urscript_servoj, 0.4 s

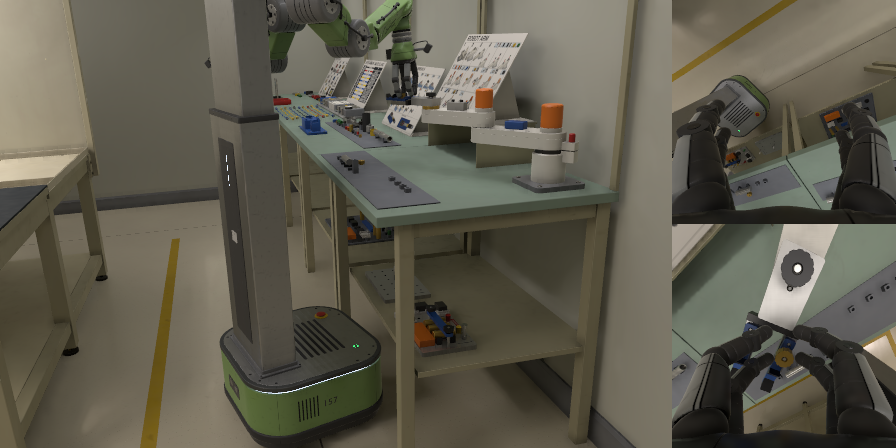R joints -30 -31 77 66 117 145 -70, 404 -36 1017, 6 -7 -100, -76 -65 0, 22, tips 19 -20 146, 18 18 146, -18 21 147, -18 -21 147. L joints 100 -20 50 88 106 164 -128, 21 538 992, 0 0 -100, 68 73 0, 126, tips 18 74 147, 18 -74 147, -18 -74 147, -18 74 147. Torso joints 832. Base. Camera -642 -1604 1196, 42 85 -30, 89 -46 -4
servoj([-0.5187, -0.5403, 1.3501, 1.1519, 2.0457, 2.5259, -1.2253]) # right
rq_move(210) # right
set_thumb([0.019, -0.020, 0.146]) # right
set_index([0.018, 0.018, 0.146]) # right
set_middle([-0.018, 0.021, 0.147]) # right
set_ring([-0.018, -0.021, 0.147]) # right
servoj([1.7453, -0.3476, 0.8770, 1.5298, 1.8454, 2.8657, -2.2271]) # left
rq_move(0) # left
set_thumb([0.018, 0.074, 0.147]) # left
set_index([0.018, -0.074, 0.147]) # left
set_middle([-0.018, -0.074, 0.147]) # left
set_ring([-0.018, 0.074, 0.147]) # left
set_torso([0.832])
set_base([0.000, 0.000, 0.0000])

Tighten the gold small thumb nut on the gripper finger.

servoj([-0.5181, -0.5554, 1.3837, 1.1174, 2.1218, 2.4428, -1.5169]) # right
rq_move(193) # right
set_thumb([0.019, -0.023, 0.147]) # right
set_index([0.018, 0.023, 0.147]) # right
set_middle([-0.018, 0.025, 0.147]) # right
set_ring([-0.018, -0.025, 0.147]) # right
servoj([1.7447, -0.3428, 0.8740, 1.5270, 1.8462, 2.8646, -2.2257]) # left
set_base([0.000, 0.000, -0.0001])
